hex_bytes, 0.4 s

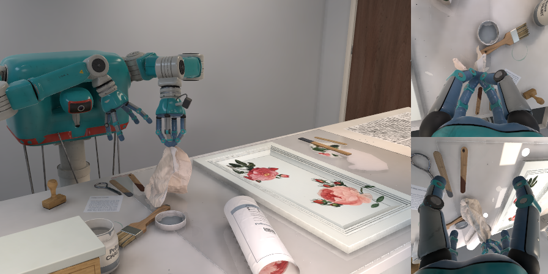R -236 382 1279, 44 90 0, 88 -43 -18, 126, tips 0 -73 123, 72 0 123, 0 73 123, -72 0 123. L -94 382 1136, 2 94 -34, -18 -33 -93, 0, tips 0 2 119, 4 0 118, 0 -9 121, -6 0 120. Camera 566, 0 30 95, 100 -1 0

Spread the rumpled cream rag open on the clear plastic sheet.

7FF7FD7FC80080080000080080080080080080080080080080080080080E81F7A17E781D807FFF800800800800800800800800800800800800
